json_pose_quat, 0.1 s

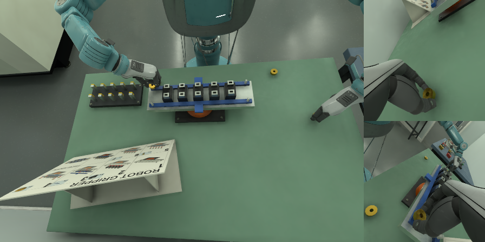R 485 -220 122, 0 -1 -100, 0 100 -1, 10, tips 15 29 124, 15 64 125, 7 45 62. L 586 377 24, 0 0 -100, -60 80 0, 11, tips 15 -29 125, 16 -67 126, 6 -43 75. Base. Camera 850 -27 678, -36 -13 -92, -2 99 -13
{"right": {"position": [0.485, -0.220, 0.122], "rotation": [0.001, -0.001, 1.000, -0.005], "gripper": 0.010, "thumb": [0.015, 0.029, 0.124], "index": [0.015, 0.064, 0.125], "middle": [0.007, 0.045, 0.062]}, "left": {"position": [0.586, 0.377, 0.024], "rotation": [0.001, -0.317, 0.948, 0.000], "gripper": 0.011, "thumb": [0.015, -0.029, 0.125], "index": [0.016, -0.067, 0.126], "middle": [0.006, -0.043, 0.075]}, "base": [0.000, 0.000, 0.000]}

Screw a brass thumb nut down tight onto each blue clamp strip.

{"right": {"gripper": 0.000, "thumb": [0.015, 0.039, 0.122], "index": [0.017, 0.054, 0.122]}, "left": {"position": [0.585, 0.372, 0.043], "rotation": [0.001, -0.320, 0.948, 0.000], "gripper": 0.000, "thumb": [0.016, -0.039, 0.122], "index": [0.017, -0.058, 0.123], "middle": [0.006, -0.043, 0.072]}}
